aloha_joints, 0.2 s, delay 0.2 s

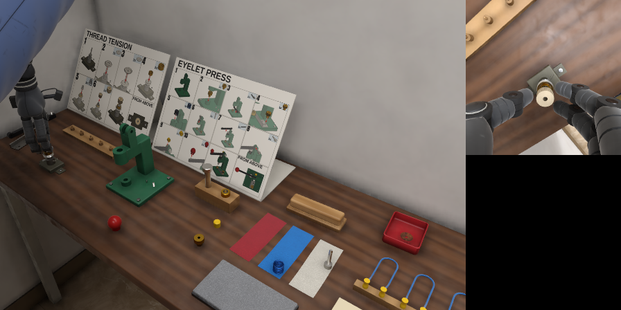R joints 118 -14 -115 103 -53 19 -24, 538 309 90, 0 0 -100, -62 -79 0, 30, tips 0 -26 176, 15 26 178, -15 26 178. Torso joints 633. Base. Camera 103 -750 763, 63 51 -58, 63 -78 0
[2.058, -0.253, -2.015, 1.790, -0.922, 0.339, -0.425, 0.19, 0.000, -0.026, 0.176, 0.015, 0.026, 0.178, -0.015, 0.026, 0.178, 0.633, 0.000, 0.000, 0.000]

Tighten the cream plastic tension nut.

[2.157, -0.299, -2.103, 1.806, -0.765, 0.387, -1.198, 0.20, 0.000, -0.026, 0.176, 0.015, 0.026, 0.178, -0.015, 0.026, 0.178, 0.633, 0.000, 0.000, 0.000]
